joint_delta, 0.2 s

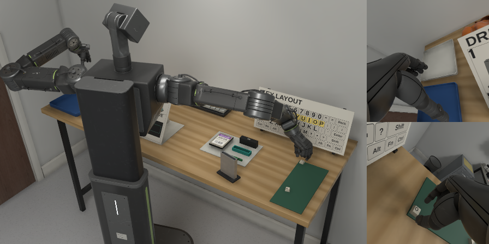R joints 74 106 -109 97 51 -68 119, 219 -681 39, 0 0 -100, -35 -94 0, 16, tips 13 19 105, 13 59 106, 5 37 62, -8 34 55, -17 33 50. L joints 122 99 -103 133 74 -81 44, 397 382 276, 0 0 -100, -98 -18 0, 81, tips 13 10 103, 18 -89 104, 3 -90 105, -11 -90 102, -24 -88 86. Torso joints 716. Base. Camera -1190 -652 1096, 79 27 -54, 30 -95 -5

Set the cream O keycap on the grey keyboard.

R496489489486498511512501t500500500i500500500m500500500l500500500
